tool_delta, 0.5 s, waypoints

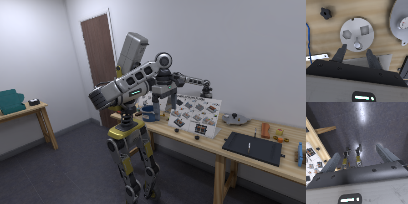R 34 263 622, 0 100 0, -63 0 -78, 110. L 453 565 1418, 0 100 -1, 47 0 -88, 60. Base. Camera 699, -3 33 94, 100 9 0

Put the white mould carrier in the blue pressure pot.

R499500500 L501499519500500500480 B500500500
